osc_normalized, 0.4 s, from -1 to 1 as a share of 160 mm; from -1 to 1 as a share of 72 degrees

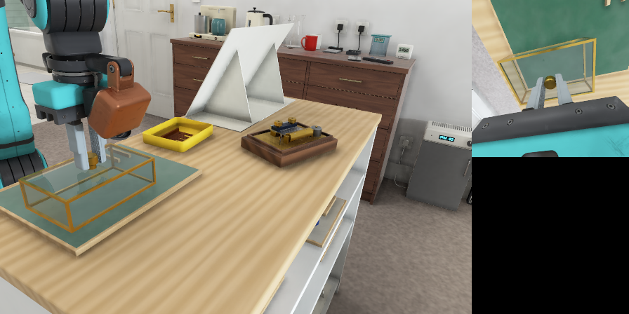R 645 -218 101, 0 0 -100, 7 100 0, 21. Camera 1044 -549 334, -38 82 -42, 90 44 5

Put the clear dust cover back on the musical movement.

[0.197, 0.416, 0.255, 0.001, 0.001, -0.047, 0.79]
